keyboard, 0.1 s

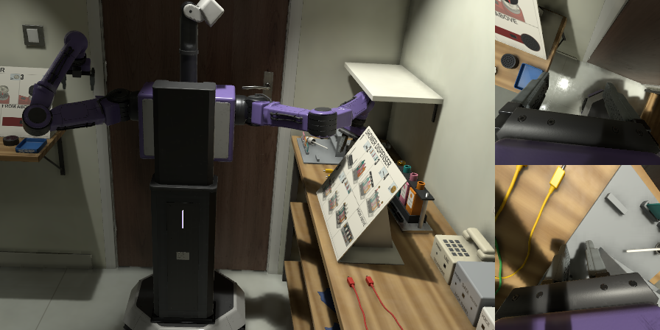R 435 771 1882, -17 98 5, -73 -16 66, 30. L -638 576 1955, -15 90 41, 97 6 22, 94. Base. Camera 828, 2 41 91, 100 -5 0

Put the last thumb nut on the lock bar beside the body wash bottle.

R> d19 r4 w9 i2 e4
